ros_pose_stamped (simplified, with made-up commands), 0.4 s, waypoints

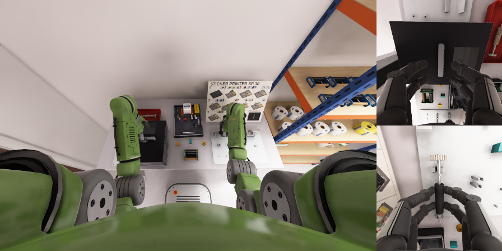R 493 -247 48, 0 0 -100, -100 -2 0, 12, tips 18 -13 147, 18 14 146, -18 14 146, -18 -14 146. L 408 252 188, 0 0 -100, 100 0 0, 46, tips 18 31 147, 18 -31 147, -18 -31 146, -18 31 147. Base. Head 0 60. Camera 99 0 827, 50 0 -87, 0 -100 0
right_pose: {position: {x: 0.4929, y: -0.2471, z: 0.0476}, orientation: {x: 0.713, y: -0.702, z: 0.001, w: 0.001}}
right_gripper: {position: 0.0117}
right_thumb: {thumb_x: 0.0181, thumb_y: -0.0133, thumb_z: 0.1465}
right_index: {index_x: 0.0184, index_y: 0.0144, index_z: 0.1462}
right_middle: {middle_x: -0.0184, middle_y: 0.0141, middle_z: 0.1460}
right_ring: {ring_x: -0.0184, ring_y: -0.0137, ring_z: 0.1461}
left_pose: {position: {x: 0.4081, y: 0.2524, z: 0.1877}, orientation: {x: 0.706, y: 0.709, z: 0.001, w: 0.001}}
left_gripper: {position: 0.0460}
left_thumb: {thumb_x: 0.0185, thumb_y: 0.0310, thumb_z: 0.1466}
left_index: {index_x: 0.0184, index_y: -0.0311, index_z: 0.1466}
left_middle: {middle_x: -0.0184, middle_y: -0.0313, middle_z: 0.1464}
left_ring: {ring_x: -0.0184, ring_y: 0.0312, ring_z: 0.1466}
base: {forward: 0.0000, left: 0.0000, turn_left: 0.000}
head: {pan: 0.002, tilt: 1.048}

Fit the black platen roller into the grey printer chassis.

right_pose: {position: {x: 0.4962, y: -0.2310, z: 0.0973}, orientation: {x: 0.709, y: -0.705, z: 0.001, w: 0.001}}
right_gripper: {position: 0.0001}
right_thumb: {thumb_x: 0.0181, thumb_y: 0.0043, thumb_z: 0.1381}
right_index: {index_x: 0.0184, index_y: -0.0089, index_z: 0.1351}
right_middle: {middle_x: -0.0184, middle_y: -0.0095, middle_z: 0.1351}
right_ring: {ring_x: -0.0184, ring_y: 0.0091, ring_z: 0.1349}
left_pose: {position: {x: 0.4086, y: 0.2523, z: 0.1876}, orientation: {x: 0.706, y: 0.709, z: 0.001, w: 0.001}}
left_gripper: {position: 0.0463}
left_thumb: {thumb_x: 0.0185, thumb_y: 0.0303, thumb_z: 0.1465}
left_index: {index_x: 0.0184, index_y: -0.0306, index_z: 0.1460}
left_middle: {middle_x: -0.0184, middle_y: -0.0316, middle_z: 0.1464}
left_ring: {ring_x: -0.0184, ring_y: 0.0316, ring_z: 0.1465}
base: {forward: 0.0000, left: 0.0001, turn_left: 0.000}
